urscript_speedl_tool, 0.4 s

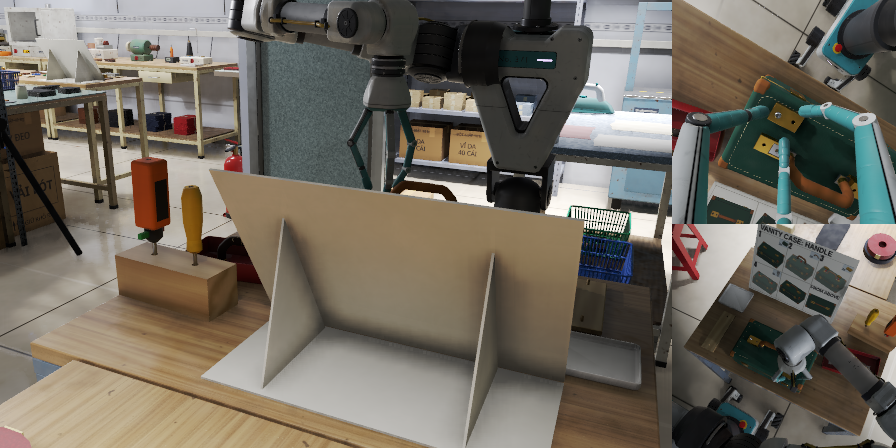R 93 303 1109, 0 100 1, 90 0 -43, 45, tips 0 -29 200, 25 14 199, -26 15 199. Camera 1222, 0 32 95, 100 -1 0

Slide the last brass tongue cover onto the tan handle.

speedl(in_tool([-0.001, -0.001, 0.025, 0.00, 0.00, 0.00]), a=5)
rq_move(190)
set_thumb([0.000, 0.000, 0.000])
set_index([0.000, 0.000, 0.000])
set_middle([0.000, 0.000, 0.000])
